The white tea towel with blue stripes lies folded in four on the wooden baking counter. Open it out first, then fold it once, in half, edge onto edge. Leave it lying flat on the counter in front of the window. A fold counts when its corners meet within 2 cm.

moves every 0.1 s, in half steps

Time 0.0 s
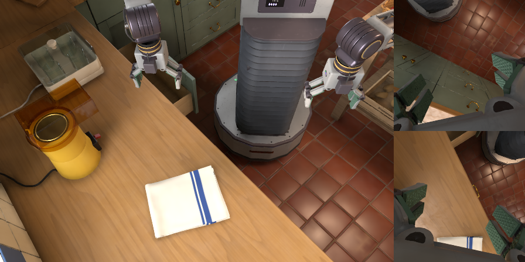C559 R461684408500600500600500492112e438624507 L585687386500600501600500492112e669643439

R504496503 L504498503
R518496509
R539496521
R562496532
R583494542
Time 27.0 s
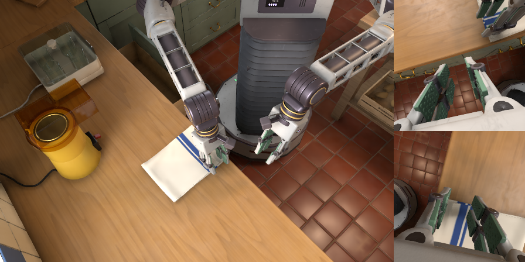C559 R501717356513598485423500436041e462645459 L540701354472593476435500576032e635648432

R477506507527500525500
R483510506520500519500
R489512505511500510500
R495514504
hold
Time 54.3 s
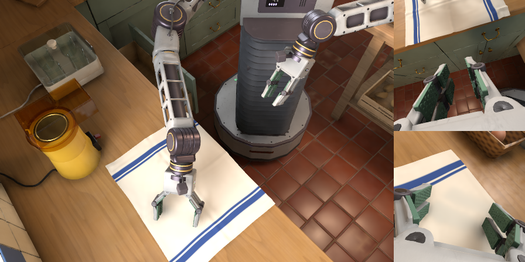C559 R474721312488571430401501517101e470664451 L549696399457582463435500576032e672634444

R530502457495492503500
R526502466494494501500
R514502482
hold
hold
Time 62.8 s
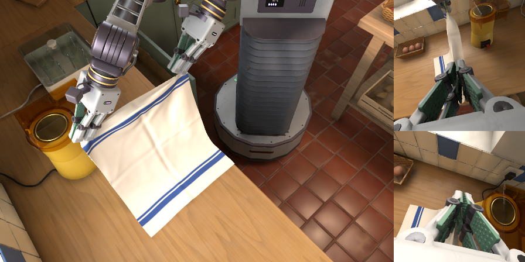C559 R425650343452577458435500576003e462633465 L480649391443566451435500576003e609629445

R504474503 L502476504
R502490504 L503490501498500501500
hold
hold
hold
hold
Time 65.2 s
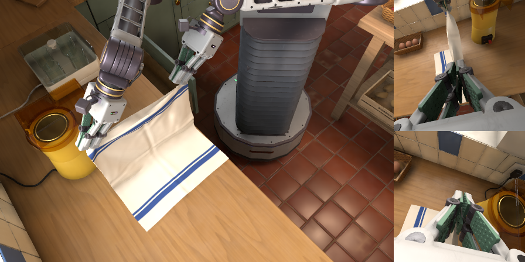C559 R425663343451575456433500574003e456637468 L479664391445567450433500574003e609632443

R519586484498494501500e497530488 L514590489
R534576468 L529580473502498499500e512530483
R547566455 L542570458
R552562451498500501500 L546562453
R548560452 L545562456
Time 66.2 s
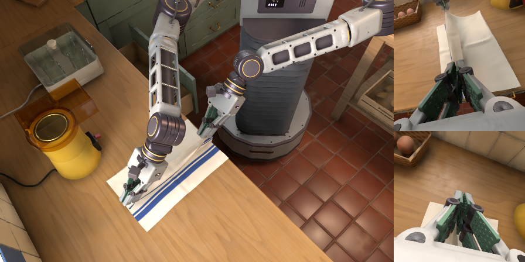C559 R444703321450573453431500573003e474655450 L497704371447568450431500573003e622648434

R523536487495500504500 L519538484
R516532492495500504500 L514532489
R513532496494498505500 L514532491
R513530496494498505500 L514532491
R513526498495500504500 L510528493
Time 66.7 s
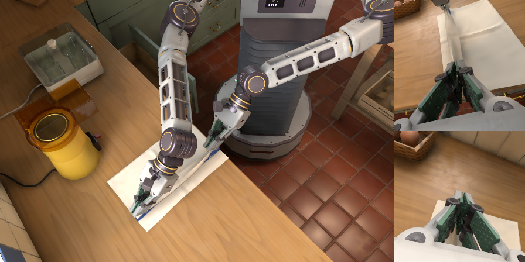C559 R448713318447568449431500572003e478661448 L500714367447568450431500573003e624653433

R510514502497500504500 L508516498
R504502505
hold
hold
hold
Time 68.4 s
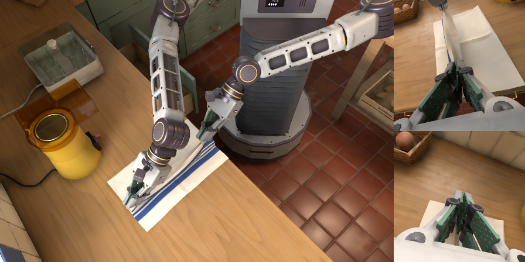C559 R443705323449570451431500572003e470654452 L494707374447568450431500573003e619649434

R464430544 L461432548
R459426549502500499500 L458428551497500504500
R455424550502502499500 L456426552
R455424550e470470534 L458426551497500504500
R457428549e473470535 L460428550495500504500
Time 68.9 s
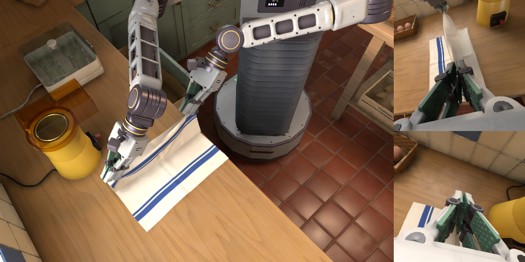C559 R431687335450572452431500572003e456644464 L482688387446566448431500572003e612640439

R466440541 L468442540
R481460525 L481460525
R505492497 L507494497502500499500
R529520473 L529520473504502498500
R544542459 L543542455505502497500
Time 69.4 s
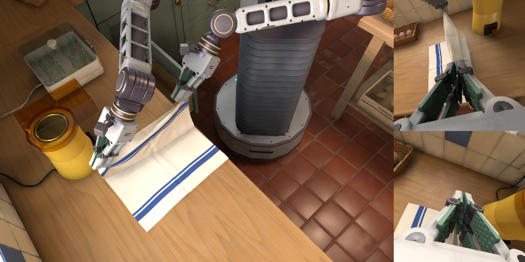C559 R428681338450572452431501573003e455642466 L479682390446566448431500572003e610638441

R548554457 L546554453505500496500
R545560460 L544560459e519528484
R541562465 L540562463e522528485
R539562466 L538564464
R538562468 L538564464
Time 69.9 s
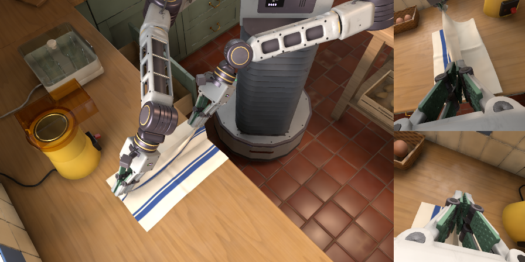C559 R439698326450572453432500573003e467650455 L490699378447568449431500572003e617645436

R534554475 L532554474
R524540482 L525542479
R519532489498498501500 L518534487
R516532492 L517534490
R516534492497500504500 L515534490
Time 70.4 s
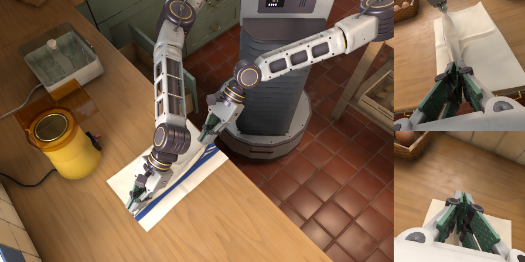C559 R446711320450572452431500572003e476659449 L496712372447568449431500572003e621652434

R514530493 L513530489
R511516499 L508516494
hold
hold
hold
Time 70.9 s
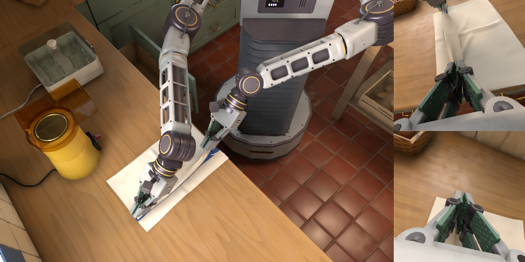C559 R447716318449571452431500573003e479662447 L498717370447568449431500572003e621654433

L504496503
hold
hold
L504496503
R503494505 L504496503
hold
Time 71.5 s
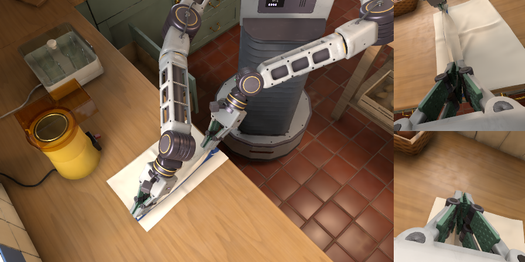C559 R447716318449571452431500573003e479662447 L498717370447568449431500572003e621654433

hold
R494470514 L496472511
R484444523502500499500 L489444519
R476424534501500497500 L480426527e483468510
R473420537501500497500 L475422532
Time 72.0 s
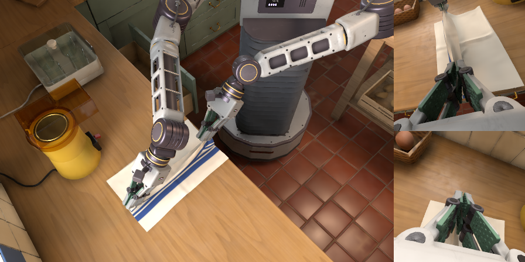C559 R443704323449571452431500573003e472656451 L494705374447568449431500572003e620649434

R464416541 L471418536498500501500
R462416545 L465416543499500503500
R459412549 L462414550497500504500
R458412551 L460414550497500504500
R456412552 L458416551497500504500
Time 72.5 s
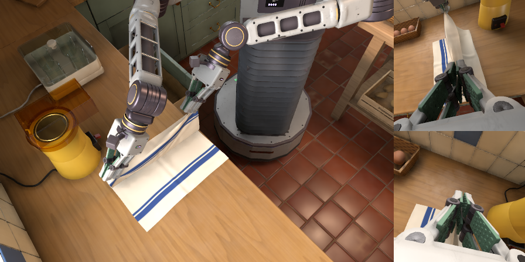C559 R432682335450572452431500572003e459644462 L484683385446566448431500572003e614639439

R455412550e476468534 L459414549497500504500
R462414545 L466414545495500504500
R469418537 L473418537493500508500
R478430528 L484430527493500508500
R485448520 L489448519493500508500
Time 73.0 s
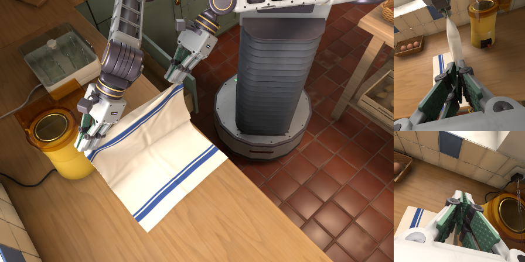C559 R423662344450572452431501572003e453636471 L475663395442560445431500572003e608631444

R493490512 L495492509
R498536505 L500538504500500500500e492512497
R503568501 L500570500
R503576501 L500578500504500498500
R502564504 L503568501
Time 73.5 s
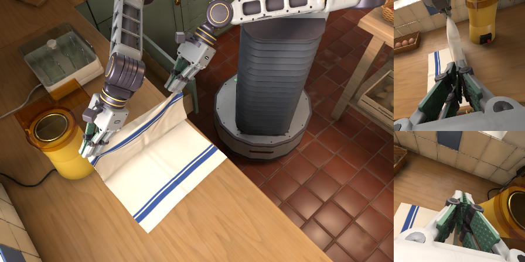C559 R422676345450572452431500573003e449640473 L474677395443561445431500572003e607634444

R504546505 L506550504501500497500
R504522505 L506526504
hold
hold
hold
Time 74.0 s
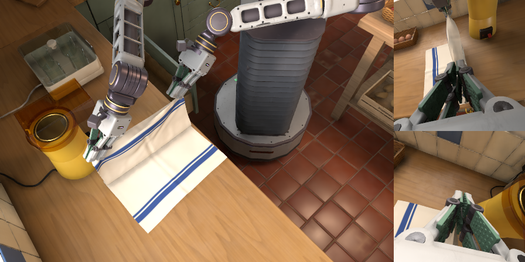C559 R422680345450572452431500573003e448642474 L475682395443561445431500572003e607636443

hold
hold
R503496501
hold
hold
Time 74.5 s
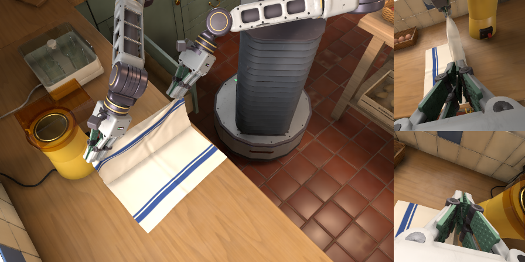C559 R422680345450572452431500573003e448642473 L475682395443562445431500572003e607636443

hold
hold
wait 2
R515514486500498500500 L514514487504500498500
R529534468 L525534473506498495500
R539550457500496500500 L533548458507496492500
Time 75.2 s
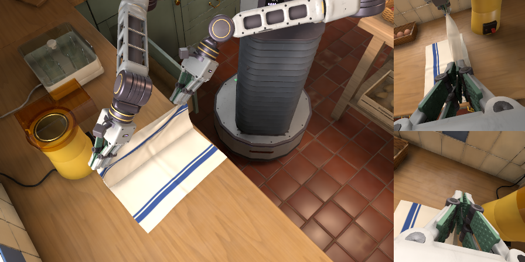C559 R426686340451572452430500572003e451644470 L477687391445565447430500572003e608638441

R545554454 L538552455507496492500
R544552457498498501500 L540550459505498496500
R545548460498498501500e550528452 L540550463
R544546463e555530449 L542548462502498499500
R544546463 L542548462
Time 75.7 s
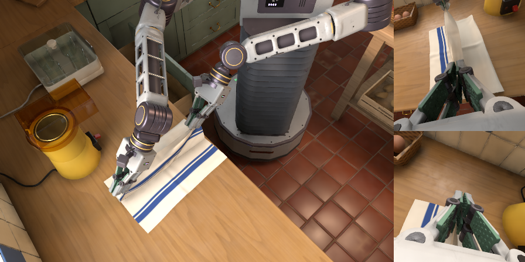C559 R437701327451572451429500571003e462650458 L488702379448568448429500570003e613646437

R538544468 L539542466500500500500
R534538475 L533538471e514520491
R527528483 L527528478
R523522487497500504500 L522522485
R521518488 L520522486
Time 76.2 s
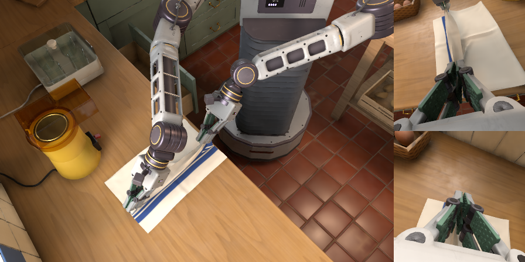C559 R444711320450571450429500571003e472657451 L495712372448568448429500571003e618650435

R523520487497498504500 L521522483
R521518488 L522520485
R516518492497500504500 L517518490
R512508497 L511510495
R506500504
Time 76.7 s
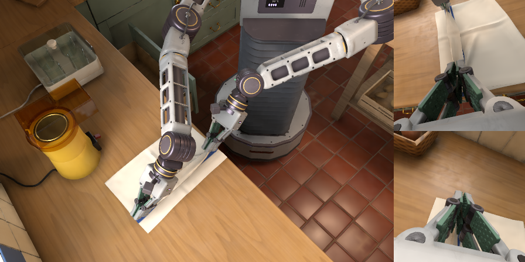C559 R448716317449569449429500570003e479662447 L499717368448568448429500571003e621653433

hold
hold
hold
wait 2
R503494507
hold
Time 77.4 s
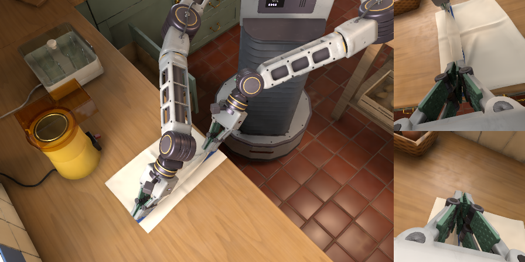C559 R448716317449569449429500570003e479662447 L499717368448568448429500570003e621653433

hold
R503496507
hold
R495484513 L495484509
R483460524 L484462521
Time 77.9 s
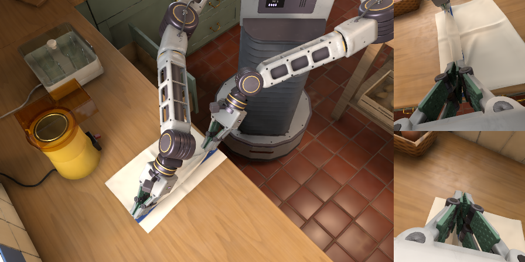C559 R447714318449569449429500570003e477661448 L498715369448568448429500570003e620653433

R472438534 L474440533
R468426540 L468430540
R464422541 L464422541
R463416542498500501500 L464418541496500502500
R463412542497500504500 L464412541495500504500
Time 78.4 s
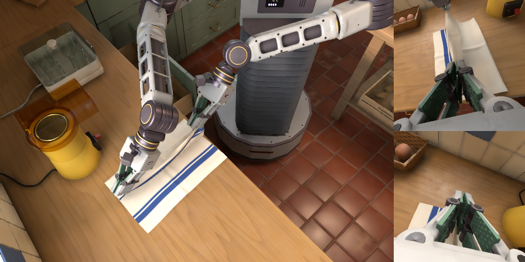C559 R437694328449568448429500570003e462649458 L488696379448567447429500571003e615644437

R464410544497500504500 L465410543495500504500e472464520
R464408544497500504500 L464406544495500504500e469462524
R461408543495502504500 L462408545495500504500
R463412542 L464412544495502507500
R465418539499500503500e486476527 L464418546493506508500
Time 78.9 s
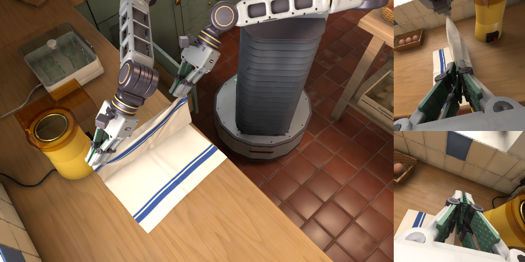C559 R426671339447565446429501570003e452639471 L477672390444562445430500571003e609634443

R470434534 L464442546492514511500
R474460530 L463476547492524511500
R479494526 L469512537495526507500
R489524514 L478540524499520503500
R495546507 L489556514500514500500
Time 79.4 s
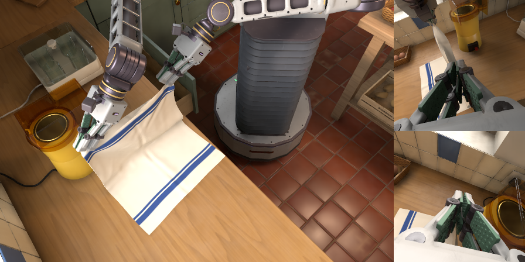C559 R420668345446565446429500570003e447637477 L468673400432557454444500583003e608635443

R500558504 L497562508
R502554504 L502556504
R504548505 L504548503502500499500
R504532505 L504532503e491512500
R502512504 L504514503e489506501
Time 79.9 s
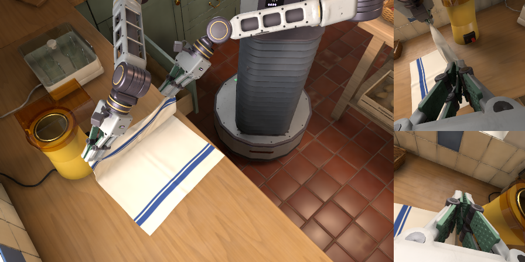C559 R420682345446565446429500570003e445642478 L468686400431557455445500584003e607641441

hold
hold
hold
hold
hold
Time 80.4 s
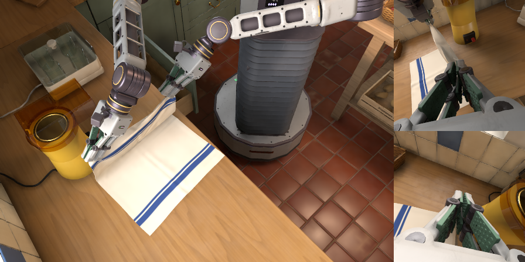C559 R420682345446565446429500570003e444642478 L468686400431557455445500584003e607640441

R502496499
hold
hold
hold
hold
hold
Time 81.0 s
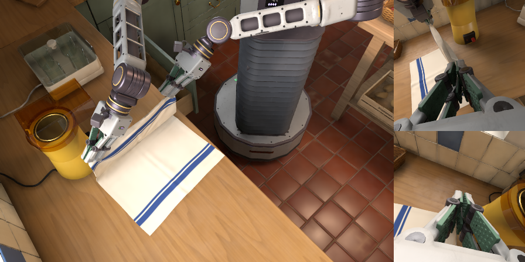C559 R420682345446565446429500570003e445642477 L468686400431557455445500584003e607641441

hold
hold
hold
R510516489502498499500 L510512489501494497500
R517538474505494496500 L518528473501488497500
R523550465506492495500 L522538463501486497500
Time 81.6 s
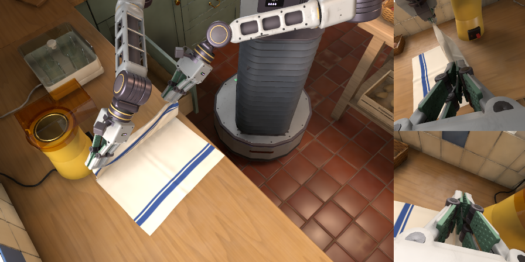C559 R422688341449567446427500568003e447644474 L470690396435559452441500580003e607642441

R526552461507492492500 L526542461503484496500
R533552462 L531544463505482496500
R536548465503496496500 L535544463506482495500
R542544467e546524453 L540542463507482492500
R544542468 L542544462509484491500
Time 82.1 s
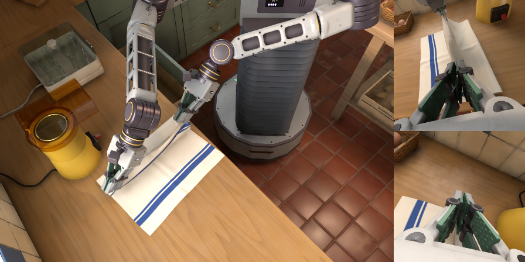C559 R431702330454571447425500566003e456650463 L478703385447565446428500570003e606646439

R544538468 L541540465507486492500
R543534468 L542534467504490494500
R543530470 L543530468
R542524473 L543526468
R537516476498500501500 L536518474e518512491
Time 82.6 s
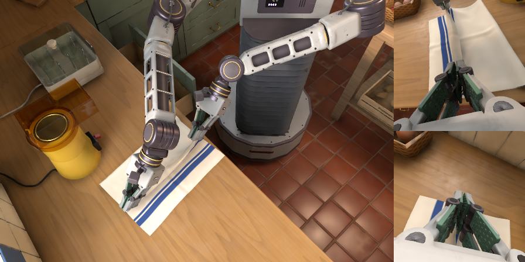C559 R441711321454571447425500566003e468657453 L489713375452568445425500566003e611650437

R533512480497500504500 L532514478e513508494
R528510484495500504500 L526510481
R526508485495500503500 L524508482
R524506486495500503500 L525508483
R525506488495498504500 L524508484
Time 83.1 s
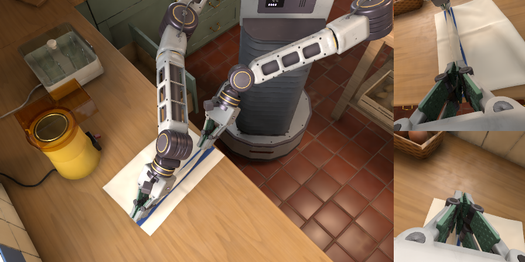C559 R448715315452568445425500566003e477661448 L496717370452568445425500566003e615651435

R518502496 L515502490
hold
hold
hold
R503494505
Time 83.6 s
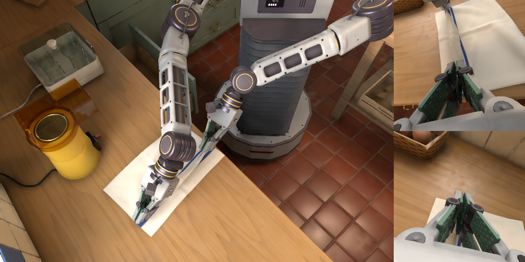C559 R449716314452567444424500565003e478662447 L496717369452568445425500566003e617652435

hold
R504494505500500500513 L504496503500500500513
R505494506 L506496504
R507494505500500500530 L506494504500500500529
R507496505 L507496501
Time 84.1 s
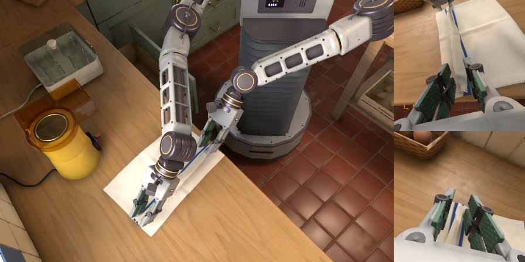C559 R450715314452567444424500565033e479662447 L497717369452568445425500566033e617652434

R508498503498500501517 L506500499501500502519
R507500501 L507504497
R513502496498496501500 L512504492
R523502489497490504500 L524504484
R532500483495480504500 L533504477
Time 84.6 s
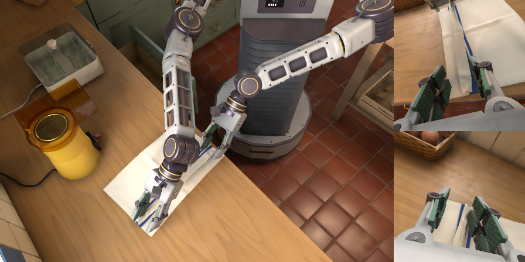C559 R453717311454565440421500561046e481664446 L500718366452568445424500566046e619653434

R541500478495468504500 L536502474
R540500476495462503500 L536500474
R538498477496458502500 L536498474
R534486479496464502500 L533488475
R527466487494480501500 L526470481
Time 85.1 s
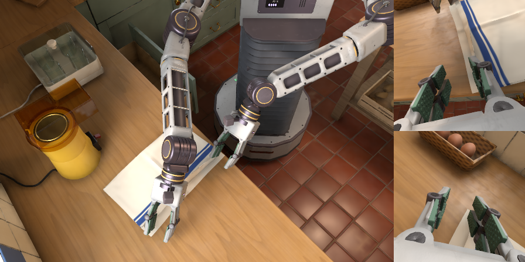C559 R462716303474562426406500533046e479666447 L509718358452568445425499566046e626654432

R520454495494496501500 L519456489
R512450501496506502500 L512454497
R508462503498508501500 L505464502
R504482505 L504482503
L503494501
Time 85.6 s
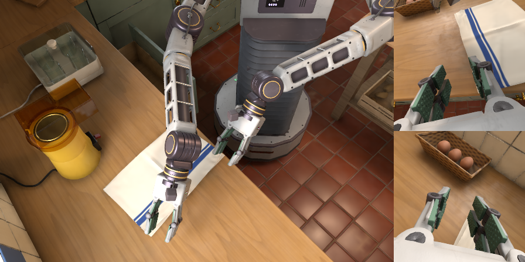C559 R464708302472560426407500536046e481663446 L511710357452568445425500566046e628651432

hold
hold
hold
hold
R503494512
R504494513
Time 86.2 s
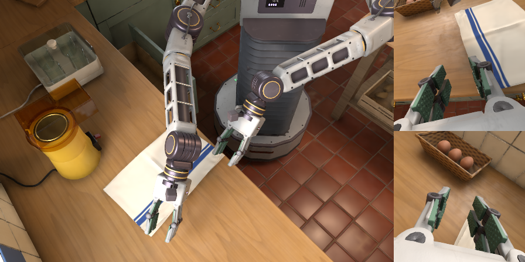C559 R464708302472560425407500536046e480663447 L511710356452568445425500566046e628651432

L502496504
hold
hold
hold
R498492523503494501500
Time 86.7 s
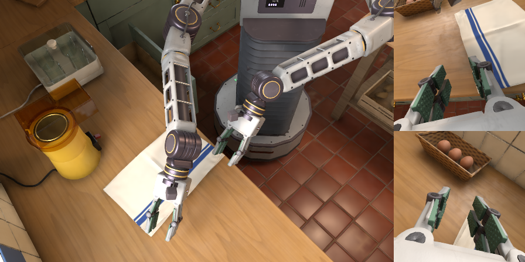C559 R465708303472561426406500535046e479662447 L511710357452568445425499566046e628651432

R491492542504488500500
R484490554504484500495
R485490565507478501500e425478547
R482488573507474501500e425470556
R479488581509472500497e427472561
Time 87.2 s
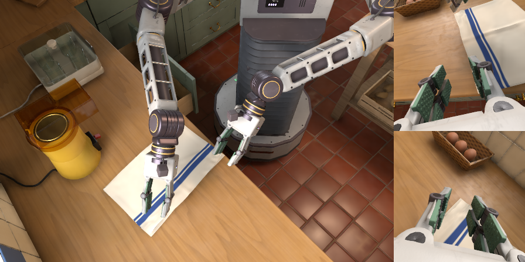C559 R460706319485564425402498517039e458653460 L511710357452568445425500566046e628650432

R477488591512470501500e426486569 L504498503
R475486601513466500497
R474488603513464500500
R478490606513462500496
R488492610513460500500 L504496503
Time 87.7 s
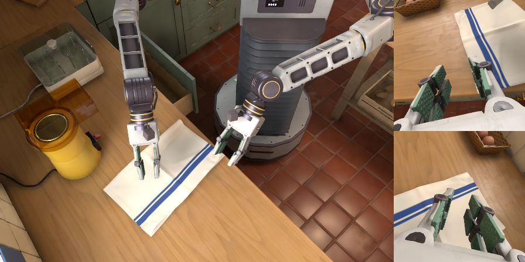C559 R453704346508572431401496485031e438653483 L511710357452568445425500566046e628651432

R504494609513462500495 L499498507503504496483
R522498607513466500500 L483504519509514487500
R541504600512470501496e476510556 L466510532515524481468
R558510592510472502500 L461510539519528480500
R568512585509474500496 L467514533517526481489
